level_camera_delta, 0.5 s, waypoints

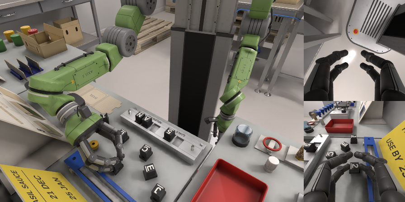R -103 419 283, 70 52 -49, -57 0 -82, 1, tips 18 -10 144, 18 7 142, -18 18 146, -18 -18 146. L 301 740 605, 0 100 0, 5 0 100, 30, tips 18 23 147, 18 -23 146, -18 -23 146, -18 23 146. Base. Camera 1317, -2 64 77, 100 3 0

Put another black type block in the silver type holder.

R527457509500501503517t500493503i500510505m500498500r500502500 L500500500500500500501t500500500i500500501m500500501r500500501
